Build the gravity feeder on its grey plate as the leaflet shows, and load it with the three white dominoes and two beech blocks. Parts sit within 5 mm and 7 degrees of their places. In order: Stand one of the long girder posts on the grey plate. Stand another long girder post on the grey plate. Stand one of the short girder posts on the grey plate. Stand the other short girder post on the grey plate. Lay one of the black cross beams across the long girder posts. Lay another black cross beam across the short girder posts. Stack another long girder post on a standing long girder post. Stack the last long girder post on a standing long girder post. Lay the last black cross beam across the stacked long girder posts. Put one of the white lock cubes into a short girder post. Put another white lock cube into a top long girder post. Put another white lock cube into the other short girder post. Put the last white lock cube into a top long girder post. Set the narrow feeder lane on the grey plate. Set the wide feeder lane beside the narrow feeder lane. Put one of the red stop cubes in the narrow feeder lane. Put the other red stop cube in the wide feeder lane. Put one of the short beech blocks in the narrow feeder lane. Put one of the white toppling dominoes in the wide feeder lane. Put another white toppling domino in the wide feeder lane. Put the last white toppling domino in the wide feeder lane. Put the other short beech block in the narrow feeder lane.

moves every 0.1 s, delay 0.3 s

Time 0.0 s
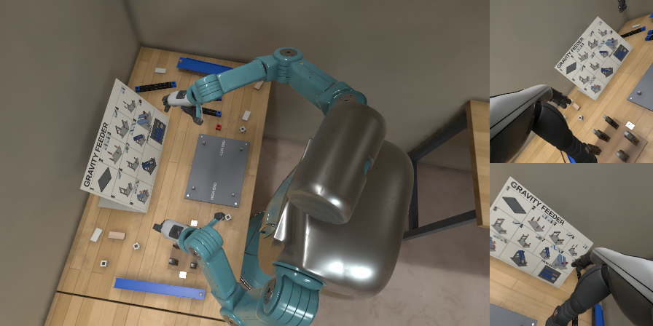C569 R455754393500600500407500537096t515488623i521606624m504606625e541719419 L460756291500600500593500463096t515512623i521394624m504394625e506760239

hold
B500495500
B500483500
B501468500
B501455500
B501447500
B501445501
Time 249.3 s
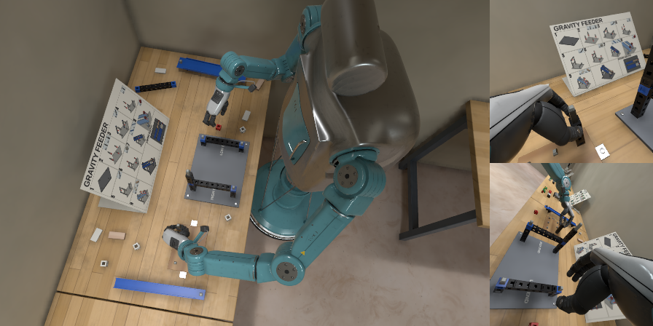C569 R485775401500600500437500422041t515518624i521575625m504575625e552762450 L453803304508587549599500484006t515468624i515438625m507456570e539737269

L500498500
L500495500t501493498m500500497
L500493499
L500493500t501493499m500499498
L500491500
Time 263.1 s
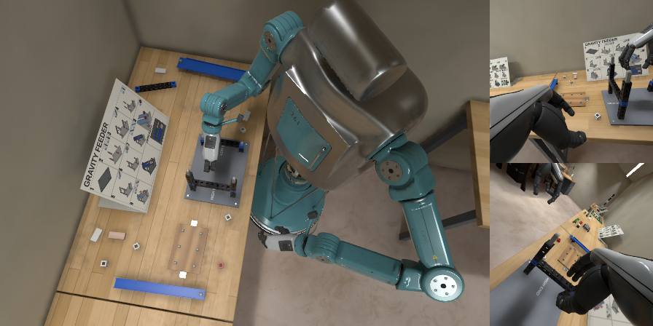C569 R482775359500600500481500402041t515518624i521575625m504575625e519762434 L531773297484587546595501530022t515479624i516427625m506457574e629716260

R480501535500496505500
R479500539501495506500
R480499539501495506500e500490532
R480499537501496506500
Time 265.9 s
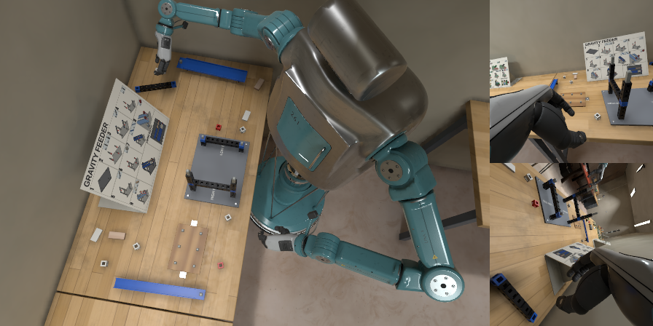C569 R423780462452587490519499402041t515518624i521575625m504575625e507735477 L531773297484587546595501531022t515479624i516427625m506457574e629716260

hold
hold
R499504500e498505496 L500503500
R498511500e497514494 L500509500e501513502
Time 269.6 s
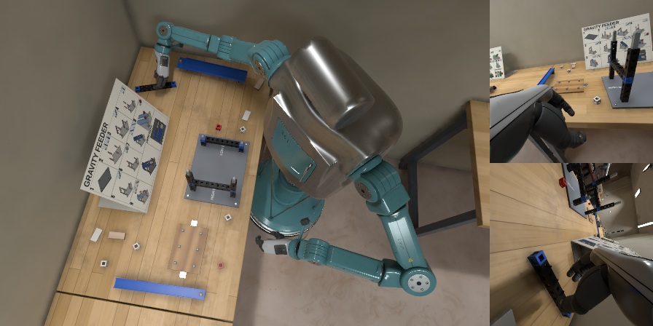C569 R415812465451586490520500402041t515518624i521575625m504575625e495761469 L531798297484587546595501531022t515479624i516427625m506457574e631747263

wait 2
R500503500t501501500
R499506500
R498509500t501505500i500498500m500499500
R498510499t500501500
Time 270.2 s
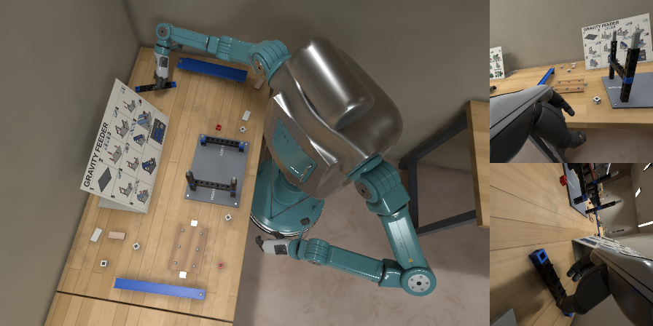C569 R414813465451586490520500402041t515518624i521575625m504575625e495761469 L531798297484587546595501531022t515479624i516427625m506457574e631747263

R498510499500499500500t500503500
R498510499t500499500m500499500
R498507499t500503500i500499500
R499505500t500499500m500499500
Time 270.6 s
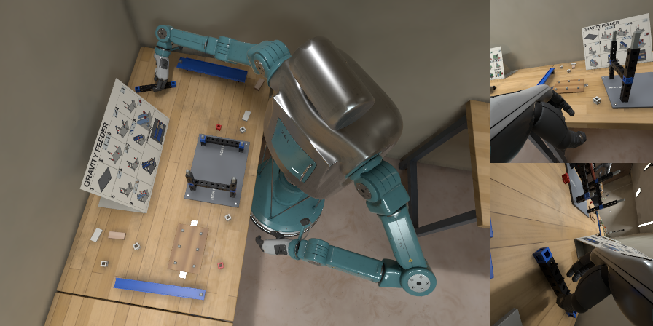C569 R414816465451586490520500402037t515521624i521573625m504574625e493761467 L531798297484587546595501531022t515479624i516427625m506457574e631747263

R499503500t500503500i500498500
Rt500499500i501500500
hold
Ri500501500
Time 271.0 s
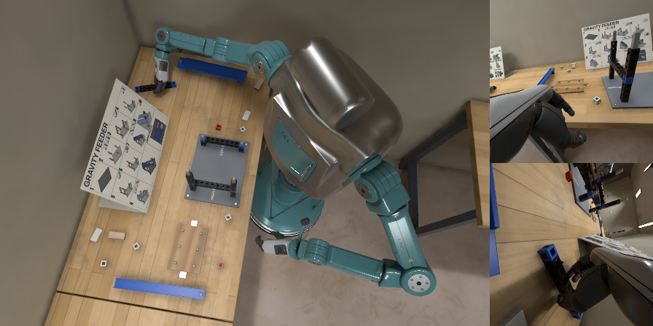C569 R413820464451587490521500402035t516522624i521572625m504573625e491761466 L531798297484587546595501531022t515479624i516427625m506457574e631747263

Rt500504500i500496500m500496500
hold
Rt500504500i500496500m500496500
Rt500504500i500496500m500496500
Ri500496500m500496500
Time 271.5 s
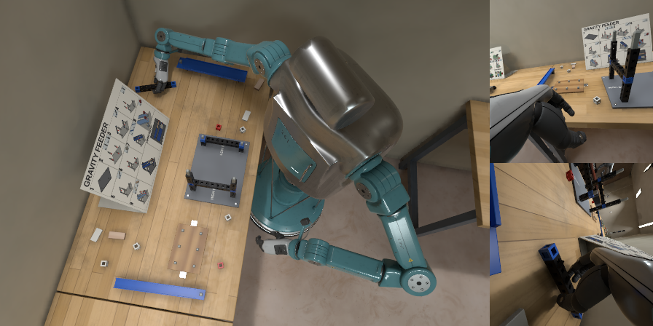C569 R413820464451587490521500402034t515523624i521571625m504572625e490761466 L531798297484587546595501531022t515479624i516427625m506457574e631747263

Rt499504500i500496500m500496500
Rt499504500i500496500m500496500
Rt500504500i500496500m500496500
Rt500499500i500498500m500496500
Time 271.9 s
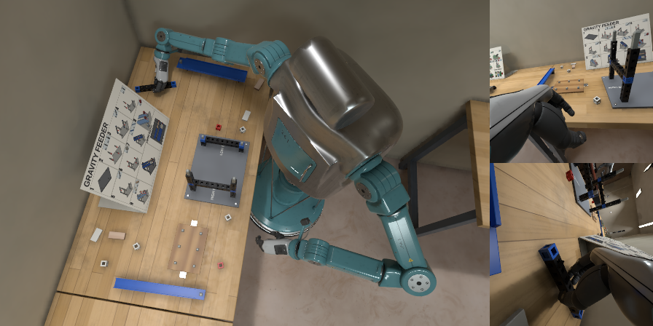C569 R413820464451587490521500402023t516528624i521566625m504566625e490761466 L531798297484587546595501531022t515479624i516427625m506457574e631747263

Rt500502500m500501500
Rt501507498i500497499m500500499
Rt501512497i500494498m500499499
Rt501512497i499493498m500497499
Rt501511497i499492498m500496499
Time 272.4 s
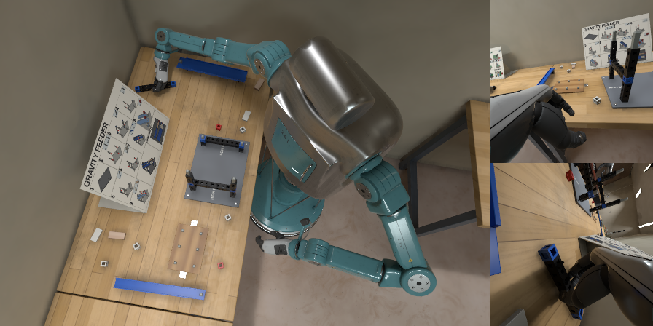C569 R413820464451587490521500402018t515529625i521562626m504562625e490761466 L531798297484587546595501531022t515479624i516427625m506457574e631747263

hold
hold
R500499501
R499498501
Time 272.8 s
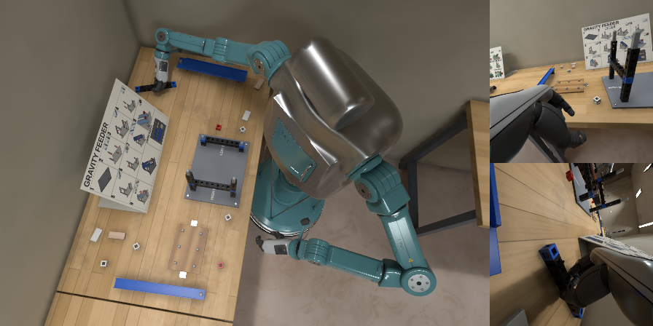C569 R413820464451587490521500402016t515532624i521562625m504563625e490761466 L531798297484587546595501531022t515479624i516427625m506457574e631747263

R499496501
R500495500
R502493500
R503491499
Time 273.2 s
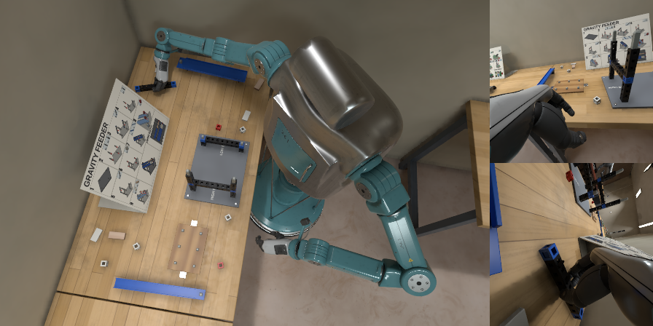C569 R413820465451587490521500402016t515532624i521562626m504563625e490761466 L531798297484587546595501531022t515479624i516427625m506457574e631747263

R504488500
R504487500
R503488499
R502491498
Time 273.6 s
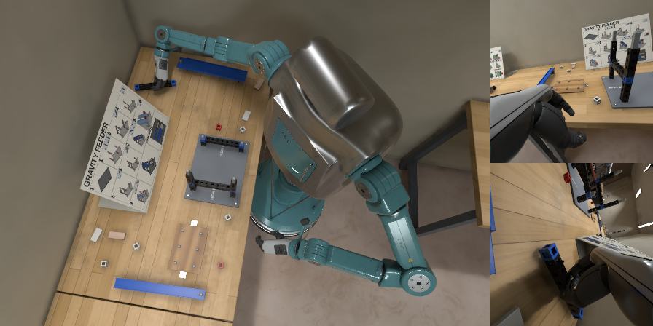C569 R413817464451587490521500402016t515532624i521562626m504563625e492761467 L531798297484587546595501531022t515479624i516427625m506457574e631747263

hold
R500498500
hold
hold
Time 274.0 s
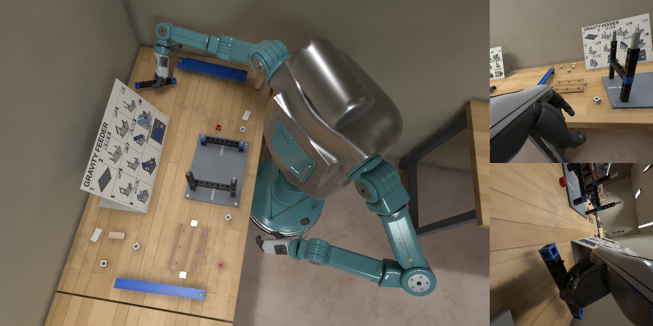C569 R415812464451587490521500402016t515532624i521562626m504563625e495761469 L531798297484587546595501531022t515479624i516427625m506457574e631747263

hold
R499503501
R499506501499500499500
R498509501
R498512501499499499500
R497513501499499499500
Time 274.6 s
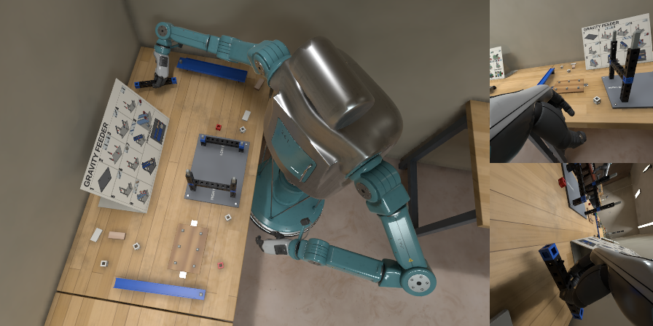C569 R415812464451587490521500402016t515532624i521562626m504563625e495761469 L531798297484587546595501531022t515479624i516427625m506457574e631747263

R497513501
R498509501500500499500
R500506501
R500503500
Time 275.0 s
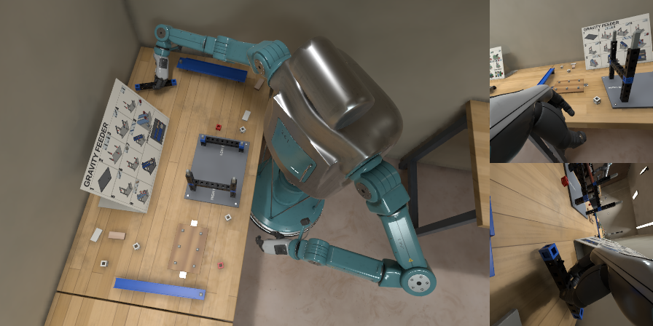C569 R414816464452587487521498402016t515532624i521562626m504563625e491760467 L531798297484587546595501531022t515479624i516427625m506457574e631747263

R500502500t500508498i500494498m500497499
Rt500503499i500498499m500499499
Rt500499500i500501500m500501500
Rt500499500i500501500m500502500
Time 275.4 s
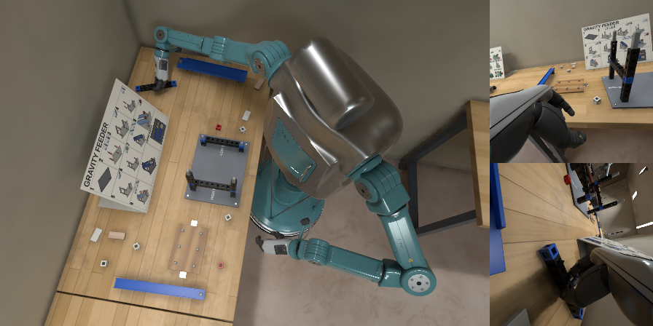C569 R413820465453587487522497402016t515532624i521562626m504563625e488759466 L531798297484587546595501531022t515479624i516427625m506457574e631747263

Rt500499500i500502500m500502500
Rt500498500i500503500m500503500
Rt500494500i500506500m500505500
Ri500506500m500505500
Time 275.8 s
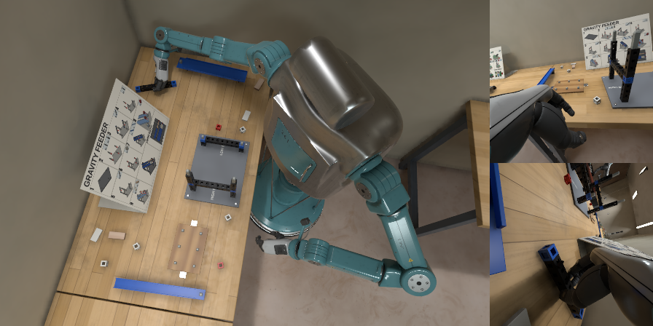C569 R413820465453587487521497402019t515530624i521563626m504564625e488759466 L531798297484587546595501531022t515479624i516427625m506457574e631747263

hold
hold
R500500500500500499500
R499500499501500496500
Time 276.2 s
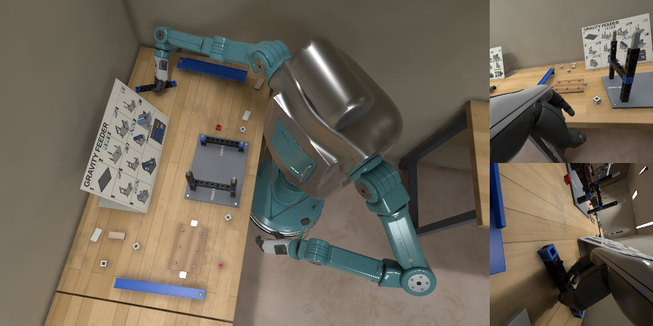C569 R413820465453587487521497402029t515525624i521569626m504569625e488759466 L531798297484587546595501531022t515479624i516427625m506457574e631747263

R497500499503501493500
R497501498504501492500
R498501499504501492500
R499500499503501495500
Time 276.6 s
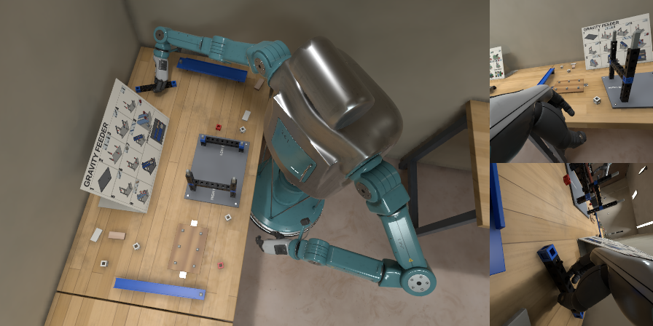C569 R413820465455589488521497402031t515524624i521571626m504570625e487758465 L531798297484587546595501531022t515479624i516427625m506457574e631747263

Ri500499500
R500500500
hold
hold
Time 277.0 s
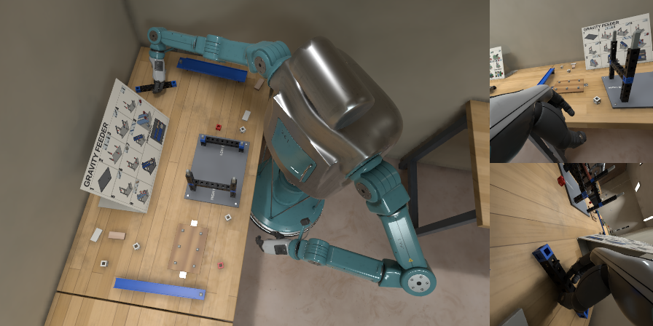C569 R413820464464593493520500402032t515524624i521571626m504570625e482755464 L531798297484587546595501531022t515479624i516427625m506457574e631747263

R500501500i500499500m500499500
R500502499t500503500i500497500m500498500
R500502499500499500500t500505500i500494500m500496500
Rm500496500
Rt500505500i500494500m500496500
Rt500504500i500493499m500496500
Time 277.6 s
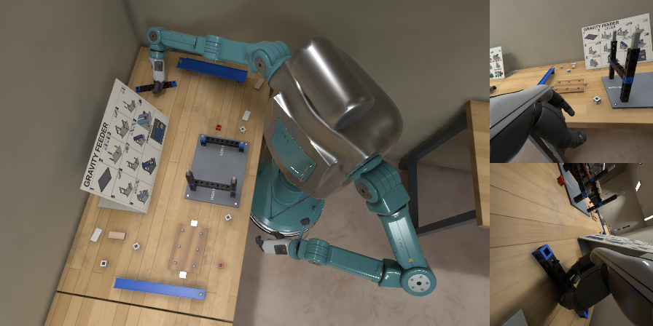C569 R413820464465593493520500402030t515524624i521569626m504569625e482755464 L531798297484587546595501531022t515479624i516427625m506457574e631747263

Rt500504500i500493499m500496500
Rt500499500i500498500m500496500
Rt500502499m501500500
Rt501507498i500496498m500500499
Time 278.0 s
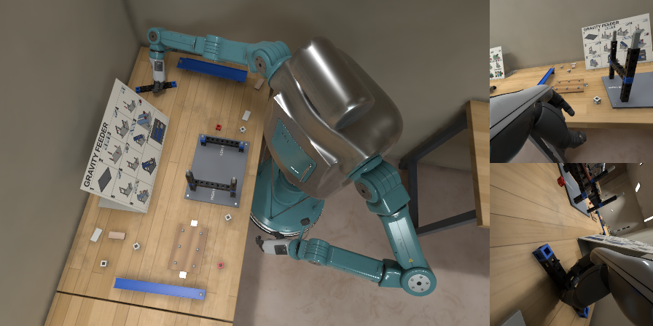C569 R413820464465593492520500402019t515530624i521564626m504564625e482755463 L531798297484587546595501531022t515479624i516427625m506457574e631747263

Rt501513497i500493498m500498499
Rt501514496i500491497m500496498
Ri500491497
Ri500490497
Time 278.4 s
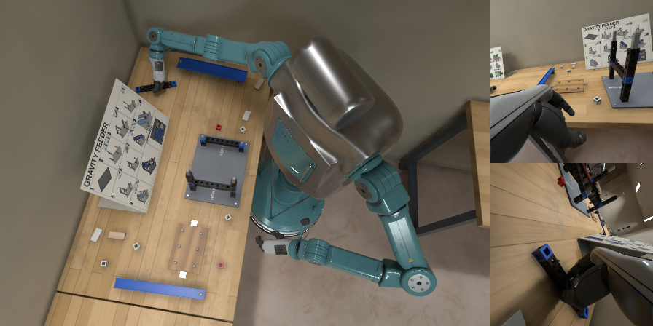C569 R413820464465593492520500402018t515530624i521562626m504563625e482755463 L531798297484587546595501531022t515479624i516427625m506457574e631747263

hold
hold
R501501501
R501499501
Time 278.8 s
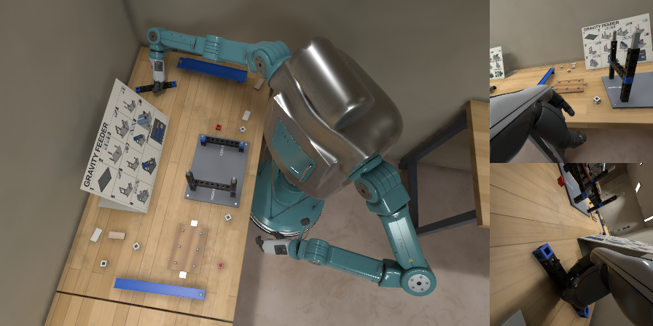C569 R413820464465593492520500402015t515532624i521562625m504563625e482755463 L531798297484587546595501531022t515479624i516427625m506457574e631747263

R500496501
R500493500t501510497i499492497m500497499
R502490500t501508498i499494498
R505488500
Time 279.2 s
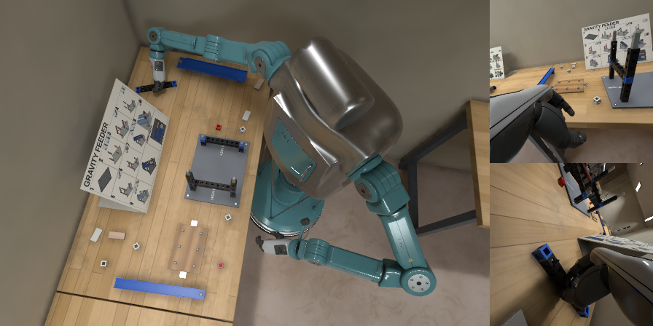C569 R413820464465593493520500402015t515532624i521562625m504563625e482755464 L531798297484587546595501531022t515479624i516427625m506457574e631747263

R507485500
R508485500
R507487499
R505490499
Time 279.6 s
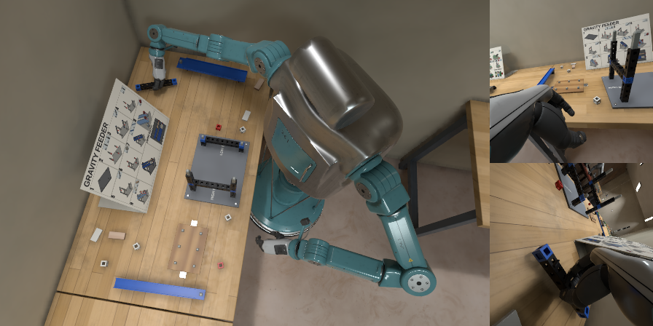C569 R414815464465593493520500402016t515531624i521562625m504563625e485756466 L531798297484587546595501531022t515479624i516427625m506457574e631747263

hold
R501498500
hold
hold
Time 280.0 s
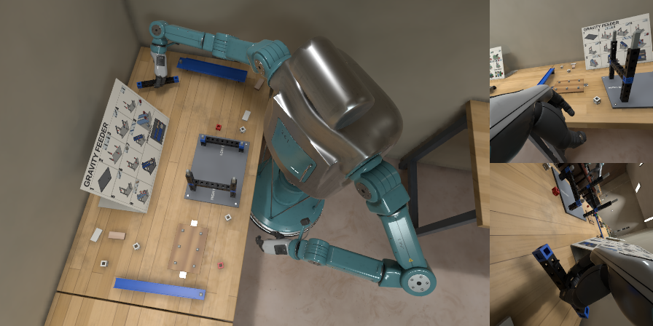C569 R417810464465593493520500402016t515531624i521562625m504563625e491758469 L531798297484587546595501531022t515479624i516427625m506457574e631747263

hold
R500499499 L500498500
R499494499e499493500 L500493500e501495502
R500487500e499485499 L500486500e501489503
R500479500e499478499 L501480500e502483504
R500475500e500477500 L501475500e502479503
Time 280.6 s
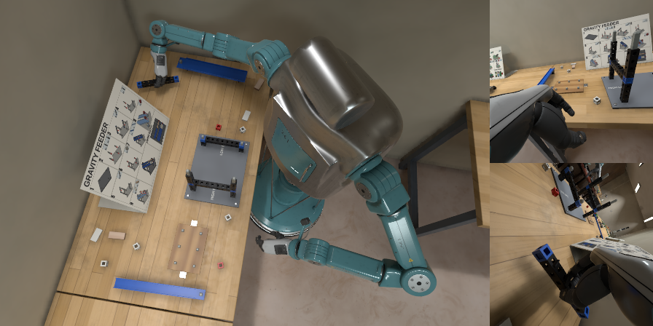C569 R417810464465593493520500402016t515531624i521562625m504563625e491758469 L531798297484587546595501531022t515479624i516427625m506457574e631747263

R500472500e501477501 L500472500e501478502
R500475500e501477501 L499475500e501480502
R500478500e500477500 L500478500e501481503
R500478500e500477500 L500478500e501480503
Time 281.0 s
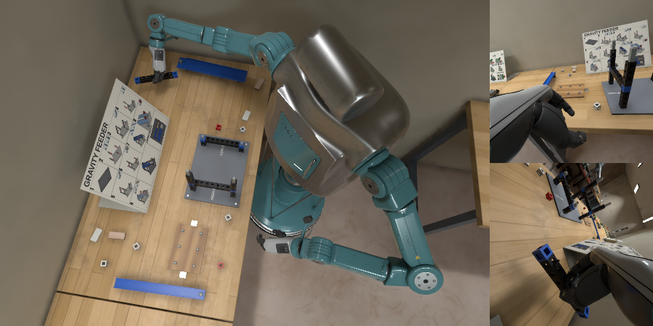C569 R417801464465593492520500402016t515531624i521562625m504563625e491750469 L531788297484587546595501531022t515479624i516427625m506457574e632741264

R500478500e500477500 L500478500e501480503
R500479500e500477500 L500480500e501481503
R500479500e500478500 L500480500e501481503
R500479500e500478499 L500479500e501480502
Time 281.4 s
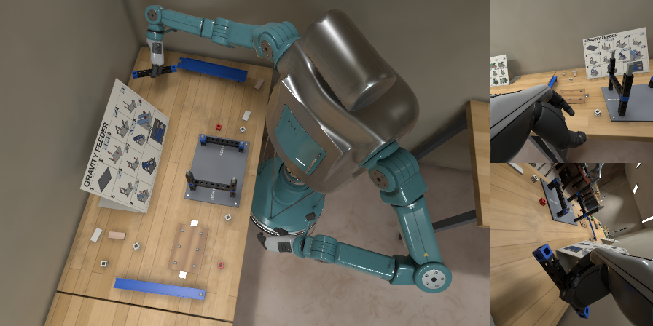C569 R417791464465593493520500402016t515531624i521562625m504563625e491740469 L531778297484587546595501531022t515479624i516427625m506457574e632732265

R500478500e499478499 L500478500e501480502
R500479500e499478499 L500479500e501481502
R500483500e499478499 L500483500e500483503
R500489500e498481498 L500489500e500486504
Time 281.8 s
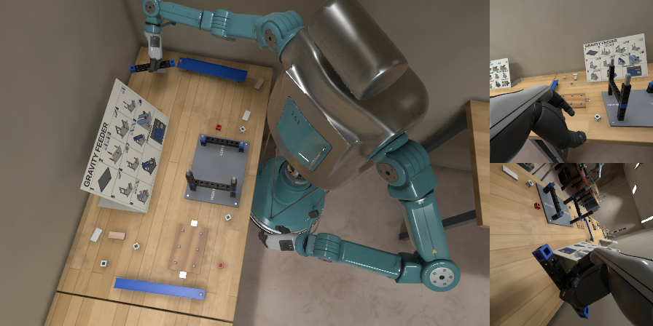C569 R417782464465593493520500402016t515531624i521562625m504563625e491731469 L531769297484587546595501530022t515479624i516427625m506457574e633724266

hold
hold
hold
hold
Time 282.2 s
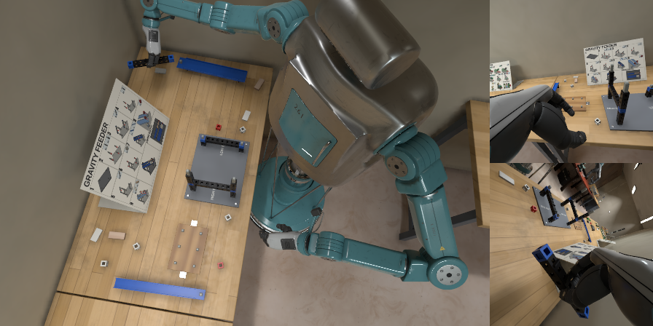C569 R417775464465593492520500402016t515531624i521562625m504563625e491722469 L531763297484587546595501530022t515479624i516427625m506457574e633717267

hold
L500499500
R501498496500501500500 L500498498499501500500
R503496489500503499500 L501497494497504500500
R507493481500506499500 L503496489495507500500
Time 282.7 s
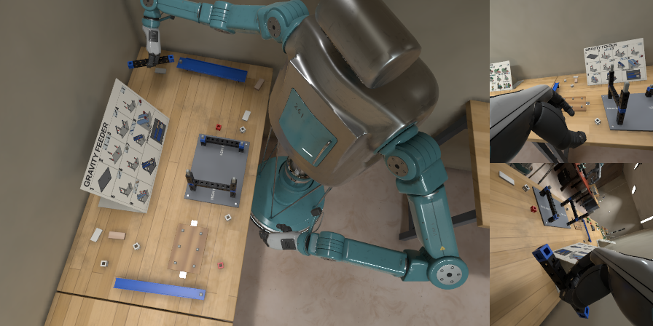C569 R417776464465593493520500402016t515531624i521562625m504563625e490722468 L531763297484587546595501531022t515479624i516427625m506457574e633716267

R510489472500508499500 L503496485493510500500
R512487469499509500500 L504496482492512500500
R512487469499509500500 L504496481491512500500
R512487471499509499500t501510497i500493498 L504496481491512500500
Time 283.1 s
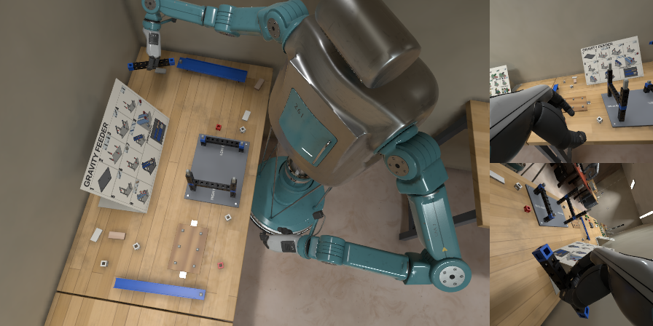C569 R418774458465594495515500401016t515531624i521562625m504563625e494725469 L531762294487589543597503524022t515479624i516427625m506457574e633714266

R512488471499509499500t501509498m500498500 L504495481491513500500
R512488470499509499500 L504494480491513500500
R511487467499509499500i500494498 L504494481491513500500
R511487466499509499500 L504494481491512500500
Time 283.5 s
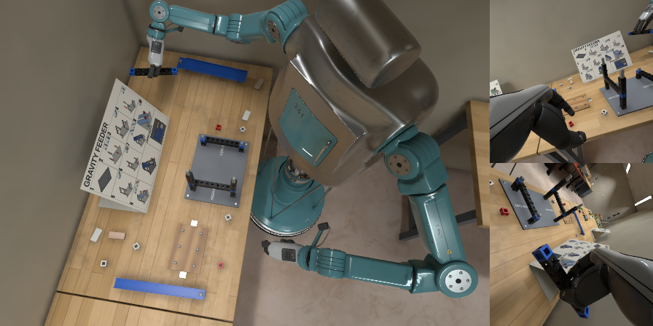C569 R423768445466594499501500400016t515531624i521562625m504563625e504733467 L533761285493594533600505505022t515479624i516427625m506457574e632709262

R511488465500509499500 L504495481491512500500
R512490466500506499500e506510486 L504496482491512500500
R514492467499503500500 L504496482491513500500
R515495467 L504497482491513500500
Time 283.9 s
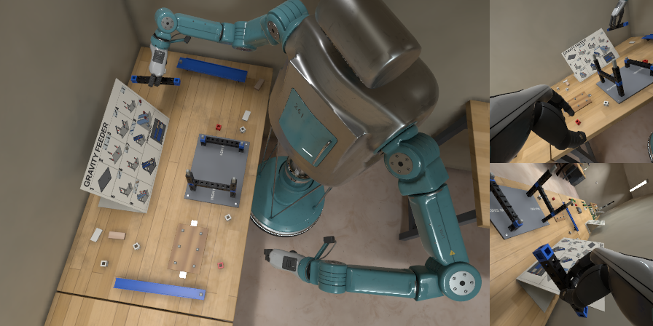C569 R427763432467594504488499401016t515531624i521562625m504563625e509738464 L535758277497598521599505486022t515479624i516427625m506457574e630705260

R515496468 L504496482490512500500
R516497468 L504496483491511500500
R517497469 L503497486494509500500
R517497469 L502498491497505500500
